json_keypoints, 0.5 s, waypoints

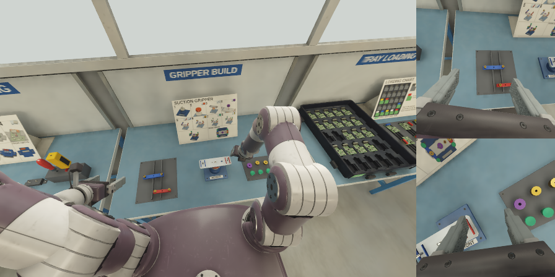R 435 -247 141, 37 -3 -93, -34 -94 -10, 68. L 307 337 308, 66 -12 -74, -20 -98 -1, 94. Base. Camera 15 -10 893, 60 -9 -80, -15 -99 0
{"right": {"points": [389.8, -243.3, 252.3, 449.5, -206.3, 145.5, 419.7, -288.4, 136.6]}, "left": {"points": [228.4, 351.2, 397.0, 296.0, 280.7, 306.9, 318.3, 392.4, 308.3]}, "base": [0.0, 0.0, 0.000]}

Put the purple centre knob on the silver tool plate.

{"right": {"points": [420.2, -328.8, 214.3, 451.2, -296.9, 94.5, 393.6, -363.1, 94.1]}, "left": {"points": [229.0, 350.7, 397.0, 296.5, 280.1, 306.9, 318.8, 391.9, 308.2]}, "base": [-0.1, 0.0, 0.000]}
